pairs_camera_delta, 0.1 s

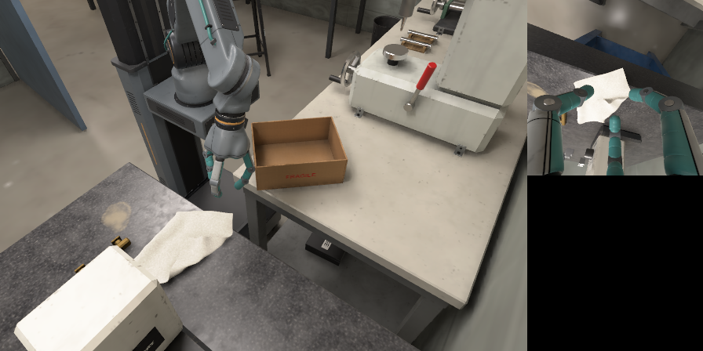R -89 19 760, -14 82 56, 68 49 -54, 54, tips 0 -43 147, 27 16 147, -27 15 146. Camera 771, -3 -68 -73

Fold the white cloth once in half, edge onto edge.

position x=+3 y=-2 z=+1 rotation rx=+0.1 ry=-0.1 rz=-0.1 grip=+1 thumb thumb_x=+0 thumb_y=-1 thumb_z=+0 index index_x=+0 index_y=+0 index_z=+0 middle middle_x=+0 middle_y=+0 middle_z=+0
